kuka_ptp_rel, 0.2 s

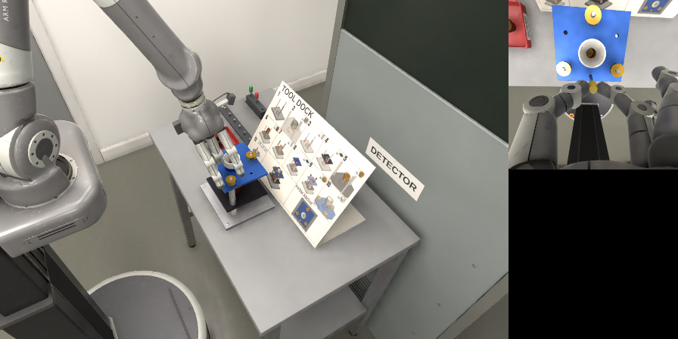R joints -45 19 -41 140 21 21 66, 447 22 1054, 17 -6 -98, 1 -100 6, 8, tips 0 -17 175, 30 94 176, 0 14 177, -30 98 175. Torso joints 914. Base. Camera 211 -651 1792, 31 58 -75, 88 -48 -1

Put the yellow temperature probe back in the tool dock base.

PTP_REL {A1 0.91, A2 0.42, A3 0.95, A4 0.00, A5 0.84, A6 -0.53, A7 -0.50}
GRIP(0.0)
